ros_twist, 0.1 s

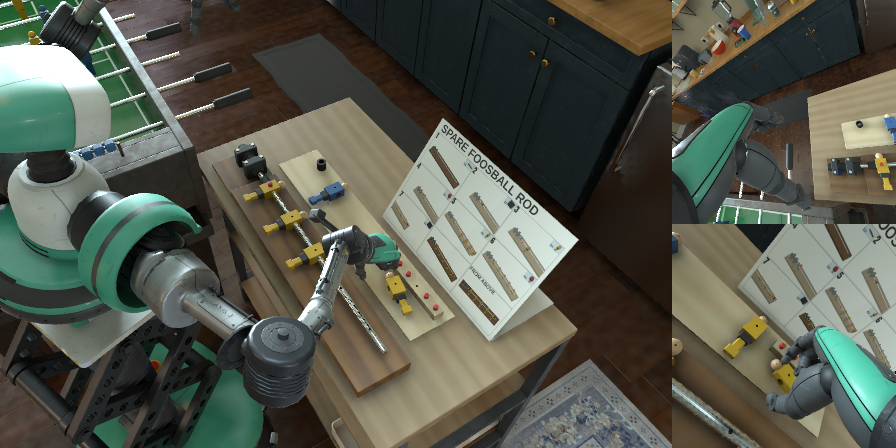R 429 -415 866, 0 1 -100, 98 -21 0, 28, tips 15 17 125, 15 76 126, 7 44 74, -10 41 66, -21 39 60. L 509 65 1270, 0 0 -100, -100 0 0, 96, tips 15 12 123, 21 -106 124, 4 -106 125, -13 -107 122, -28 -104 102. Base. Camera -204 -790 1890, 51 39 -77, 60 -80 0

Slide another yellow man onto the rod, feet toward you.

right_twist: {linear: {x: 0.048, y: -0.181, z: -0.039}, angular: {x: 0.04, y: -0.02, z: -1.00}}
right_gripper: {position: 0.028}
right_thumb: {thumb_x: 0.000, thumb_y: 0.000, thumb_z: 0.000}
right_index: {index_x: 0.000, index_y: 0.000, index_z: 0.000}
right_middle: {middle_x: 0.000, middle_y: 0.000, middle_z: 0.000}
right_ring: {ring_x: 0.000, ring_y: 0.000, ring_z: 0.000}
right_little: {little_x: 0.000, little_y: 0.000, little_z: 0.000}
left_twist: {linear: {x: 0.000, y: 0.000, z: 0.000}, angular: {x: 0.00, y: 0.00, z: 0.00}}
left_gripper: {position: 0.096}
left_thumb: {thumb_x: 0.000, thumb_y: 0.000, thumb_z: 0.000}
left_index: {index_x: 0.000, index_y: 0.000, index_z: 0.000}
left_middle: {middle_x: 0.000, middle_y: 0.000, middle_z: 0.000}
left_ring: {ring_x: 0.000, ring_y: 0.000, ring_z: 0.000}
left_little: {little_x: 0.000, little_y: 0.000, little_z: 0.000}
cmd_vel: {linear: {x: 0.000, y: 0.000}, angular: {z: 0.00}}
